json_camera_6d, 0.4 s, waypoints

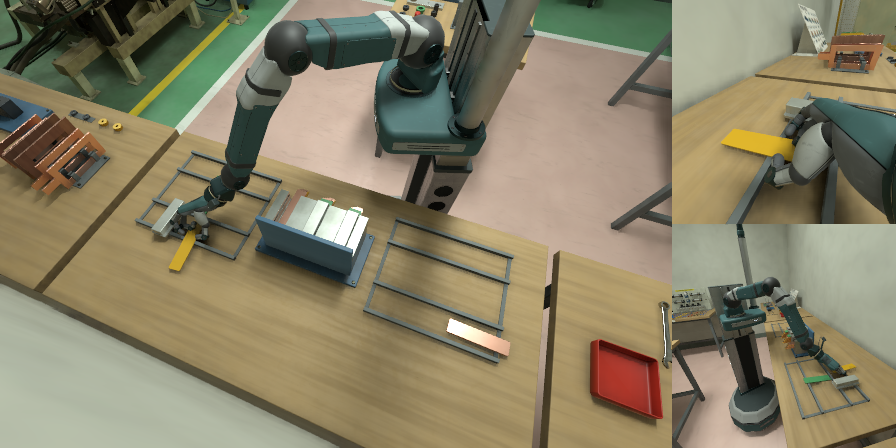R -420 41 934, -19 94 30, -96 -24 15, 21, tips 17 21 107, 17 71 108, 6 44 74. Base. Camera 842, -1 -50 -87
{"arm": {"position": [-0.420, 0.041, 0.934], "rotation": [-0.209, 0.262, -0.942, -0.960, -0.239, 0.146], "gripper": 0.021, "thumb": [0.017, 0.021, 0.107], "index": [0.017, 0.071, 0.108], "middle": [0.006, 0.044, 0.074]}, "base": [0.000, 0.000, 0.000]}

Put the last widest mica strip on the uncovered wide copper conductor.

{"arm": {"position": [-0.420, 0.041, 0.934], "rotation": [-0.209, 0.262, -0.942, -0.960, -0.240, 0.146], "gripper": 0.017, "thumb": [0.016, 0.021, 0.106], "index": [0.017, 0.067, 0.108], "middle": [0.006, 0.044, 0.074]}, "base": [0.000, 0.000, 0.000]}
